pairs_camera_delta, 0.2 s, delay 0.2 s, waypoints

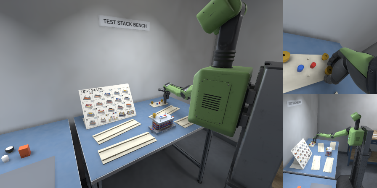R 256 81 1392, -1 95 32, 18 -32 93, 36, tips 15 21 124, 23 73 126, 6 72 125, -10 40 66. Base. Camera 559, 1 -95 -32

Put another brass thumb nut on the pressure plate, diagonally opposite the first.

position x=+0 y=+0 z=+0 rotation rx=+0.1 ry=+0.2 rz=+0.1 grip=-21 thumb thumb_x=+0 thumb_y=+12 thumb_z=+0 index index_x=+0 index_y=-13 index_z=+0 middle middle_x=+0 middle_y=-11 middle_z=+1 ring ring_x=+0 ring_y=+0 ring_z=-2 | base forward=+0 left=+0 turn_left=+0.0
